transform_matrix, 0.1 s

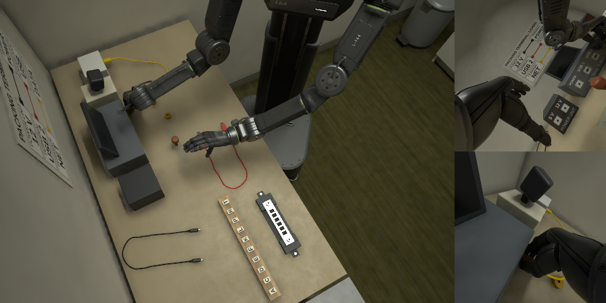R 347 -560 46, 14 -16 -98, -75 -67 0, 11, tips 15 27 104, 19 51 105, 6 51 105, -9 36 47, -18 35 43. L 499 -241 139, 55 -56 -62, -15 67 -73, 81, tips 13 10 103, 18 -89 104, 3 -90 105, -11 -90 102, -24 -88 86. Base. Camera 958 -38 1198, -41 -9 -91, -23 97 1
right matrix: 0.651 -0.746 0.142 0.347 -0.729 -0.666 -0.158 -0.560 0.213 -0.001 -0.977 0.046; gripper: 0.011; thumb: 0.015 0.027 0.104; index: 0.019 0.051 0.105; middle: 0.006 0.051 0.105; ring: -0.009 0.036 0.047; little: -0.018 0.035 0.043
left matrix: -0.821 -0.145 0.552 0.499 -0.492 0.670 -0.556 -0.241 -0.289 -0.728 -0.622 0.139; gripper: 0.081; thumb: 0.013 0.010 0.103; index: 0.018 -0.089 0.104; middle: 0.003 -0.090 0.105; ring: -0.011 -0.090 0.102; little: -0.024 -0.088 0.086
base: 0.000 0.000 0.000

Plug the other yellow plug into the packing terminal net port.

right matrix: 0.650 -0.747 0.141 0.346 -0.730 -0.665 -0.157 -0.559 0.211 -0.001 -0.977 0.045; gripper: 0.013; thumb: 0.015 0.026 0.104; index: 0.019 0.053 0.105; middle: 0.006 0.052 0.105
left matrix: -0.821 -0.145 0.552 0.499 -0.492 0.671 -0.555 -0.241 -0.289 -0.727 -0.622 0.139; middle: 0.003 -0.089 0.105
